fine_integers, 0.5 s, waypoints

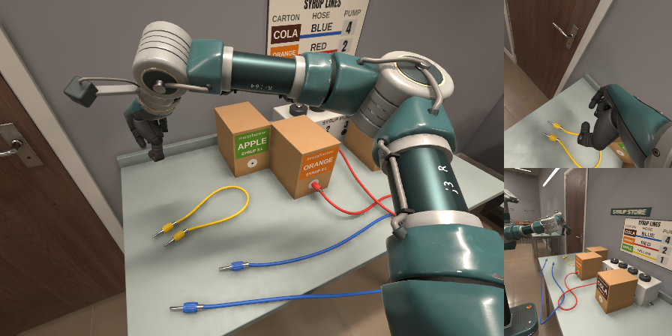R 565 -2 1122, -3 8 -100, 95 31 0, 17, tips 17 24 106, 17 69 107, 7 44 75, -10 40 66, -22 39 59. Base. Head -24 40. Camera 134 -34 1410, 69 -32 -65, -41 -91 0
56470,-224,112192,-17994,-24889,-758,1718,1699,2425,10631,1718,6921,10722,651,4364,7455,-974,3995,6611,-2156,3914,5897,0,0,0,-4261,7058

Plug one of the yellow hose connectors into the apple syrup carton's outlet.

56183,-621,112349,-17991,-24887,-831,1747,1641,2456,10632,1731,6899,10668,652,4365,7466,-981,4011,6557,-2085,3919,5828,1077,1662,-19,-4236,7068
